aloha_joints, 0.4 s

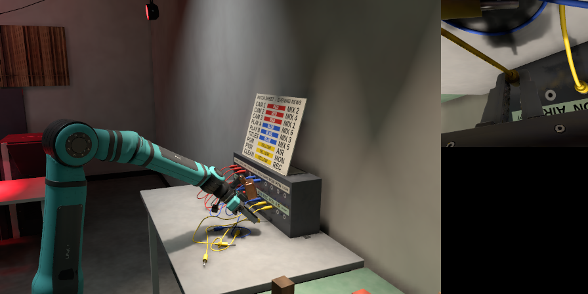R joints -34 3 114 -55 41 84, 709 291 59, 71 -17 -68, 23 97 0, 13. Camera 386 -944 604, 15 97 -20, 99 -16 -1
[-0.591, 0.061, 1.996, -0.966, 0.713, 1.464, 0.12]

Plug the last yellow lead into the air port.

[-0.498, 0.012, 1.997, -0.658, 0.419, 0.855, 0.00]
